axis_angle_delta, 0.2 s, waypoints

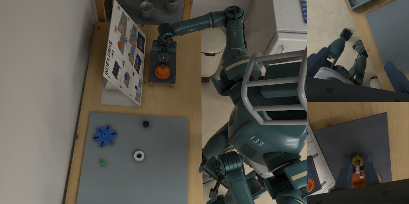R 206 -549 76, 0 0 -100, -92 39 0, 21. L 273 117 289, 0 0 -100, 50 -87 0, 110. Base. Camera 606 315 1460, -18 -42 -89, -94 34 3

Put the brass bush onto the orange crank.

right position: 0.0 -0.1 -0.7; rotation: -0.80 0.41 -0.43 0.1; gripper: 0.0
left position: 0.0 0.0 0.0
base: 0.0 0.0 0.0
